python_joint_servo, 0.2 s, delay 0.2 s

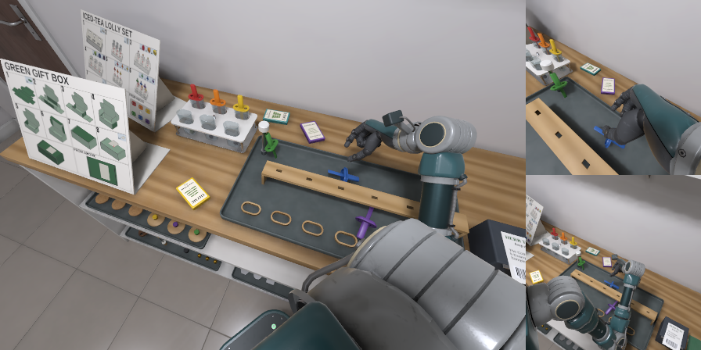R joints -16 25 64 121 58 -90 15, 322 -477 1005, 29 37 -88, 80 -59 1, 21, tips 15 22 124, 15 72 126, 7 44 74, -10 40 66, -21 39 60. Torso joints 768. Base. Head -34 54. Camera 110 -46 1479, 48 -33 -81, -57 -82 0
arm.servo_j([-0.278, 0.428, 1.109, 2.107, 1.015, -1.574, 0.261])
arm.gripper.move(0.021)
arm.move_thumb(0.015, 0.022, 0.124)
arm.move_index(0.015, 0.072, 0.126)
arm.move_middle(0.007, 0.044, 0.074)
arm.move_ring(-0.010, 0.040, 0.066)
arm.move_little(-0.021, 0.039, 0.060)
torso.move(0.768)
base.move(0.000, 0.000, 0.000)
head.move(-0.601, 0.950)

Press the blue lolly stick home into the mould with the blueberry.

arm.servo_j([-0.295, 0.301, 1.227, 2.043, 1.085, -1.508, 0.220])
arm.move_thumb(0.015, 0.021, 0.124)
arm.move_index(0.015, 0.072, 0.125)
arm.move_middle(0.007, 0.044, 0.073)
